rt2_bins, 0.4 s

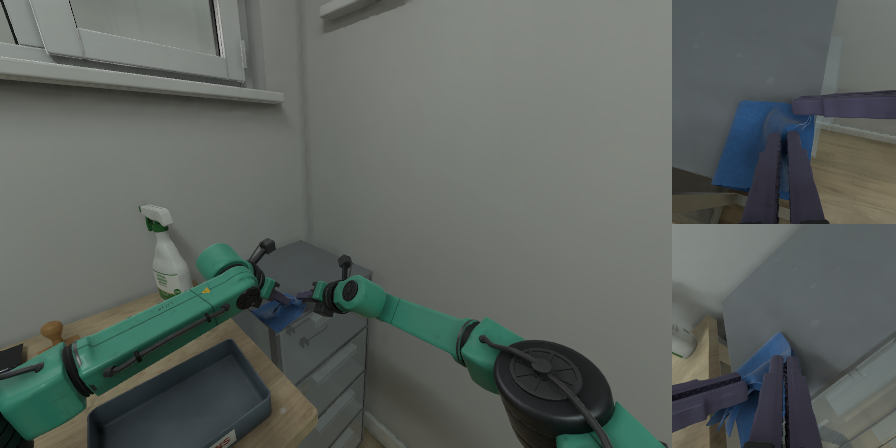R 709 76 920, 66 59 -47, 23 -75 -62, 2. L 680 121 933, 60 -30 -74, -45 -89 0, 6. Camera 148 -1 1323, 94 -2 -34, -2 -100 0

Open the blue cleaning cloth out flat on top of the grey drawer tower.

0 129 129 129 137 137 121 255 125 123 128 129 128 128 165
